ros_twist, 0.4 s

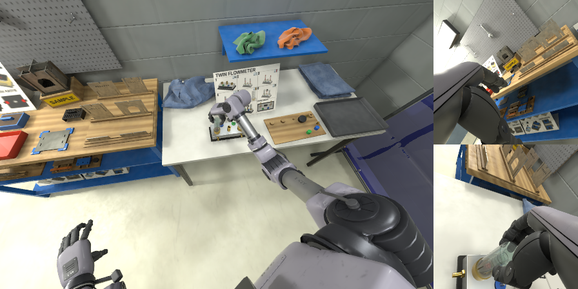R 591 -351 955, -1 0 -100, 89 45 -1, 31, tips 15 25 124, 23 70 125, 5 71 125, -12 41 58, -27 38 53. L 433 322 1016, 48 6 -88, -88 8 -47, 96, tips 15 12 123, 26 -105 124, 5 -106 125, -16 -106 122, -40 -102 103. Base. Head -39 62. Camera 210 -40 1614, 36 -29 -88, -63 -78 0

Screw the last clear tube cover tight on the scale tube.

right_twist: {linear: {x: 0.001, y: -0.001, z: 0.000}, angular: {x: 0.00, y: -0.01, z: -2.00}}
right_gripper: {position: 0.016}
right_thumb: {thumb_x: 0.000, thumb_y: -0.005, thumb_z: 0.002}
right_index: {index_x: 0.000, index_y: 0.003, index_z: 0.003}
right_middle: {middle_x: 0.000, middle_y: 0.003, middle_z: 0.003}
right_ring: {ring_x: 0.000, ring_y: 0.003, ring_z: -0.001}
right_little: {little_x: -0.001, little_y: 0.003, little_z: -0.005}
left_twist: {linear: {x: 0.000, y: 0.000, z: 0.000}, angular: {x: 0.00, y: 0.00, z: 0.00}}
left_gripper: {position: 0.096}
left_thumb: {thumb_x: 0.000, thumb_y: 0.000, thumb_z: 0.000}
left_index: {index_x: 0.000, index_y: 0.000, index_z: 0.000}
left_middle: {middle_x: 0.000, middle_y: 0.000, middle_z: 0.000}
left_ring: {ring_x: 0.000, ring_y: 0.000, ring_z: 0.000}
left_little: {little_x: 0.000, little_y: 0.000, little_z: 0.000}
cmd_vel: {linear: {x: 0.000, y: 0.000}, angular: {z: 0.000}}
head: {pan: 0.00, tilt: 0.00}
